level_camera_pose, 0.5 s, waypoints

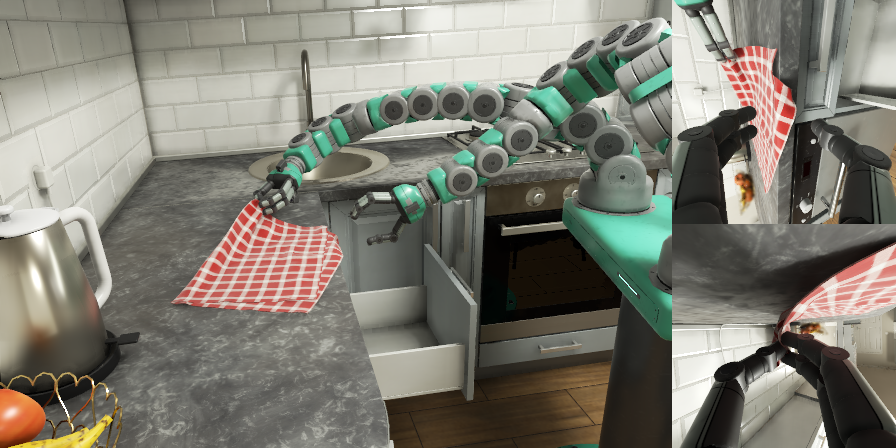R -199 405 1205, -41 34 -84, 90 -2 -44, 0, tips 0 -6 145, 12 5 147, -12 2 146. L 42 448 1142, -90 44 -5, 43 90 3, 60, tips 0 39 145, 12 -38 147, -12 -38 146. Camera 1324, -2 36 93, 100 6 0
R450601551459534416590498456000t500500500i500500500m500500500 L510612536410544495543590503060t500500500i500500500m500500500

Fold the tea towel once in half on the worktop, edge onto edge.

R450601551459535416590498456000t500516492i500487493m500488494 L512620539413547484546588509060t500499500
